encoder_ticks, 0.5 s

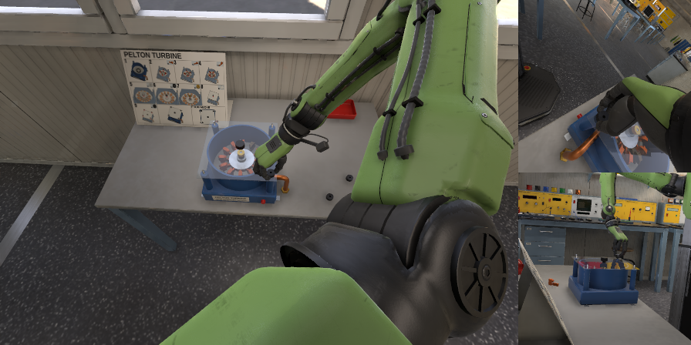R joints -55 123 114 15 57, 373 -291 176, 3 -7 -100, 25 97 -6, 16, tips 15 29 124, 26 60 126, 6 62 125, -10 44 56. Torso joints 741. Base. Head -37 57. Camera 105 -43 743, 43 -33 -84, -61 -80 0
1425,3446,3343,2216,2692,16,15,29,124,26,60,126,6,62,125,-10,44,56,741,0,0,2048,1624,2700

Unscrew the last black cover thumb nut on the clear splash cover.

1395,3540,3299,2316,2580,2,16,50,117,22,47,122,5,54,122,-10,44,55,743,0,0,2048,1624,2700
